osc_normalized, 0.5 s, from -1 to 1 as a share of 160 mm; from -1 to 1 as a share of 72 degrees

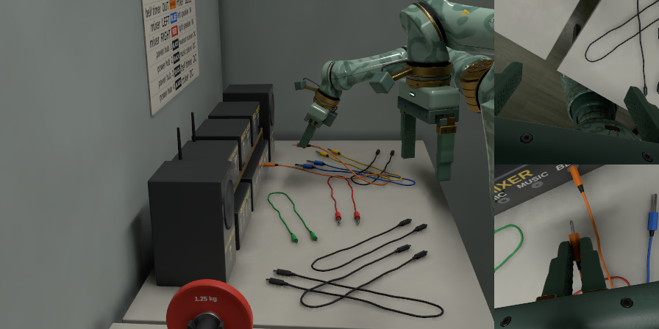R 427 -596 115, 39 -22 -89, -50 -86 0, 10. L 471 213 302, 0 0 -100, 0 -100 0, 110. Base. Camera 935 1148 622, -19 -94 -30, -98 21 -4

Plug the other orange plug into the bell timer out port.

[0.236, -0.527, 0.280, -0.008, -0.008, 0.133, 1.00, 0.000, 0.000, 0.000, 0.000, 0.000, 0.000, -1.00, 0.000, 0.000, 0.000]
